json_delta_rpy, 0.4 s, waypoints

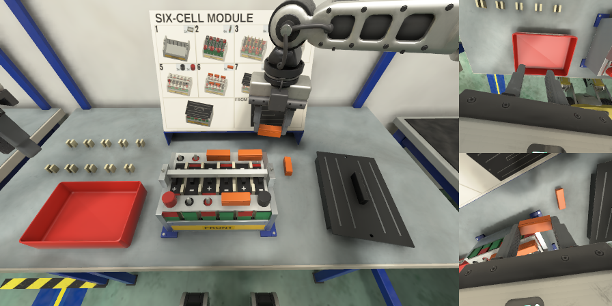R 451 -97 144, 0 0 -100, -18 -98 0, 53. L 319 342 217, 0 0 -100, -17 -99 0, 36. Base. Head 0 49. Camera 118 0 431, 66 0 -75, 0 -100 0

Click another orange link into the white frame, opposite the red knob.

{"right": {"position": {"x": -47.5, "y": 152.9, "z": 32.7}, "rotation": {"roll": 0.4, "pitch": 0.0, "yaw": 9.5}, "grip": 0.39}, "left": {"position": {"x": 0.0, "y": 0.0, "z": -0.1}}}
